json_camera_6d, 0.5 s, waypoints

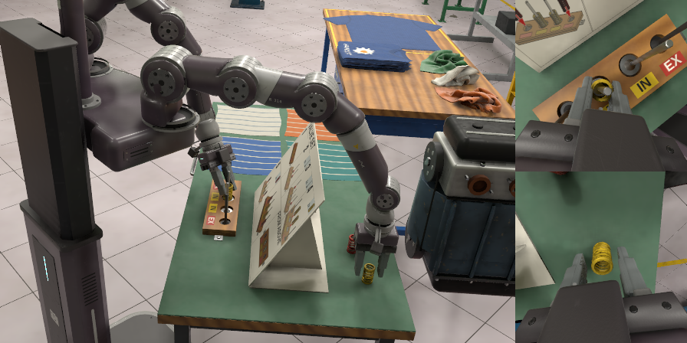R 272 240 1351, -6 86 51, 100 7 0, 45. L -88 50 1610, 32 94 9, -73 31 -60, 26. Base. Camera 1732, 6 -86 -51
{"right": {"position": [0.272, 0.240, 1.351], "rotation": [0.039, -0.507, 0.861, 0.997, 0.071, -0.003], "gripper": 0.045}, "left": {"position": [-0.088, 0.050, 1.610], "rotation": [0.597, -0.127, -0.792, -0.735, 0.310, -0.603], "gripper": 0.026}, "base": [0.000, 0.000, 0.000]}

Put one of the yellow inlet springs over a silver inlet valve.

{"right": {"position": [0.273, 0.240, 1.351], "rotation": [0.039, -0.507, 0.861, 0.997, 0.071, -0.003], "gripper": 0.040}, "left": {"position": [-0.088, 0.050, 1.610], "rotation": [0.597, -0.128, -0.792, -0.735, 0.309, -0.604], "gripper": 0.036}, "base": [0.000, 0.000, 0.000]}
